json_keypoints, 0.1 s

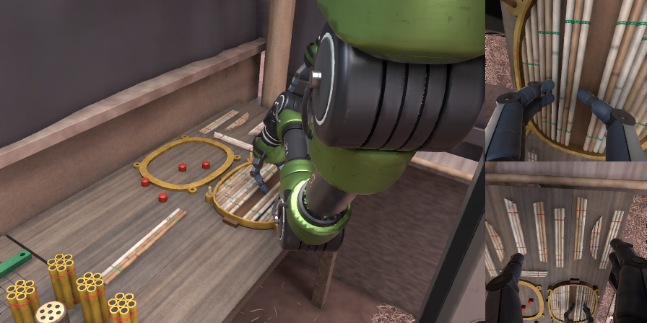R 362 -639 162, 0 0 -100, -100 0 0, 126, tips 0 -75 146, 12 74 147, -12 74 147. L 337 -275 26, -20 1 -98, 97 -11 -20, 35, tips 0 27 146, 12 -26 146, -12 -25 146. Base. Camera 52 601 675, 34 -78 -53, -90 -43 5
{"right": {"points": [361.9, -639.1, 281.9, 434.9, -639.1, 161.9, 288.8, -638.7, 162.0], "thumb": [0.0, -74.9, 145.6], "index": [11.5, 73.6, 146.7], "middle": [-11.5, 73.6, 146.7]}, "left": {"points": [361.2, -276.5, 143.8, 364.0, -277.7, 20.8, 310.7, -271.8, 31.7], "thumb": [0.0, 26.5, 145.5], "index": [11.5, -25.6, 146.1], "middle": [-11.5, -24.8, 146.0]}, "base": [0.0, 0.0, 0.000]}

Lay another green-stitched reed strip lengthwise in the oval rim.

{"right": {"points": [361.8, -639.2, 282.0, 434.8, -639.2, 162.0, 288.7, -638.7, 162.0]}, "left": {"points": [357.4, -275.9, 142.8, 359.1, -276.6, 19.7, 305.7, -271.2, 31.2], "thumb": [0.0, 26.6, 145.7], "index": [11.5, -25.0, 146.2], "middle": [-11.5, -25.5, 146.1]}}
